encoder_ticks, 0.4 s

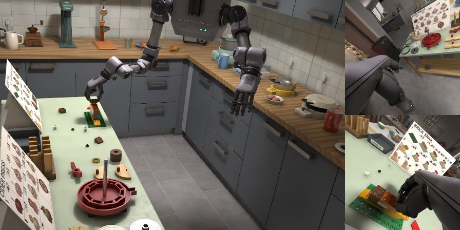R joints -3 9 100 -19 -72 51, 442 -391 956, 0 0 -100, 69 -72 0, 25, tips 14 28 124, 22 67 125, 5 68 125, -12 42 56, -28 40 51. L joints 31 27 97 27 -90 3, 593 425 1179, 0 0 -100, -100 0 0, 96, tips 15 12 123, 26 -105 124, 5 -106 125, -16 -106 122, -40 -102 103. Torso joints 794. Base. Camera 2008 699 1730, -85 -34 -40, -41 91 10
2010,2146,3188,1829,1228,2626,25,14,28,124,22,67,125,5,68,125,-12,42,56,-28,40,51,2396,2358,3151,2356,1027,2084,96,15,12,123,26,-105,124,5,-106,125,-16,-106,122,-40,-102,103,794,0,0,2048

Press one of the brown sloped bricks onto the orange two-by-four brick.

2009,2139,3173,1821,1244,2629,10,21,67,105,20,45,117,5,46,116,-12,42,56,-27,39,51,2396,2358,3151,2356,1027,2084,96,15,12,123,26,-105,124,5,-106,125,-16,-106,122,-40,-102,103,794,0,0,2048
